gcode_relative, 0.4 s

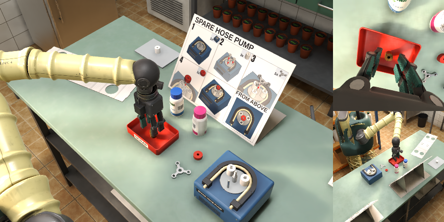R 442 -531 63, 0 0 -100, -83 -56 0, 43. Camera -319 -485 956, 67 -9 -74, -19 -98 -5

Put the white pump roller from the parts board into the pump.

G91 G1 X12.7 Y5.9 Z40.7
